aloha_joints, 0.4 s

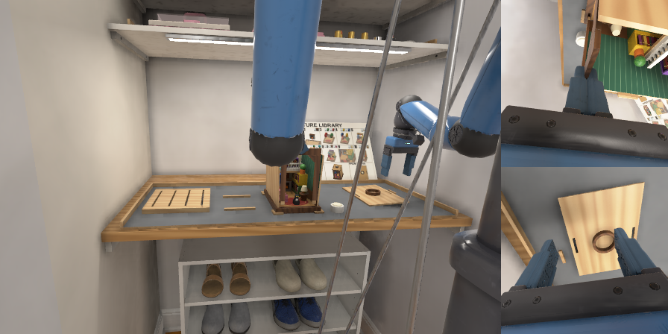R joints 14 14 94 1 -103 -14, 522 -321 119, 8 0 -100, 0 100 0, 76. L joints -7 9 111 35 -112 -68, 463 49 211, -1 -54 -84, 100 -2 0, 4. Torso joints 841. Base. Camera -286 322 328, 96 -15 -22, -15 -99 2
[-0.121, 0.159, 1.937, 0.614, -1.953, -1.194, 0.04, 0.244, 0.240, 1.638, 0.021, -1.797, -0.241, 0.81, 0.841, 0.000, 0.000, 0.000]

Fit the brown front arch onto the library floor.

[-0.122, 0.154, 1.925, 0.610, -1.938, -1.204, 0.02, 0.244, 0.240, 1.639, 0.021, -1.798, -0.241, 0.80, 0.841, 0.000, 0.000, 0.000]
